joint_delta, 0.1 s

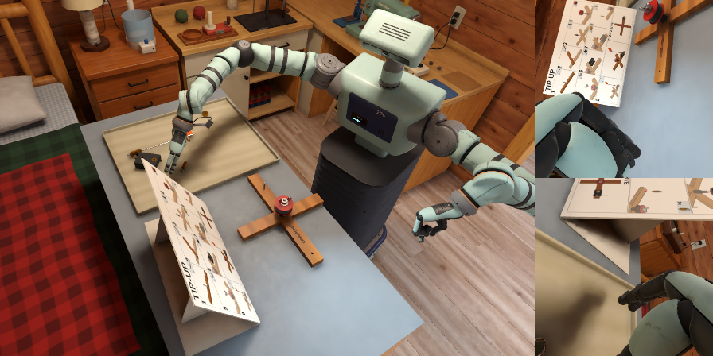R joints 97 73 -89 73 110 -46 -9, 690 -361 83, 21 -27 -94, 80 60 0, 74, tips 13 -5 104, 20 80 107, 5 83 105. L joints 26 90 17 115 124 -91 6, 468 365 205, 26 22 -94, -64 77 0, 0, tips 18 -37 67, 15 -40 105, 5 -36 63. Torso joints 179. Base. Camera 1103 385 913, -52 -43 -74, -69 72 7

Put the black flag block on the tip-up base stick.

R492498505488512502483501t500500500i500503498m500500500 L519509477503497508506500t500500500i500500500m500500500 B505484500
